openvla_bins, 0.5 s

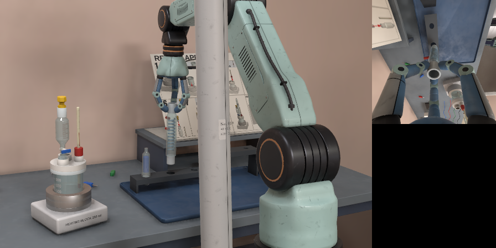R -41 -48 1532, -3 98 21, -14 21 -97, 21, tips 0 -19 146, 16 9 145, -16 9 145. Base. Camera 1403, 3 -98 -21

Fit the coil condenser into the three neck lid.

114 90 94 128 122 126 12 128 128 128 127 129 128 128 128 128 128 128 128
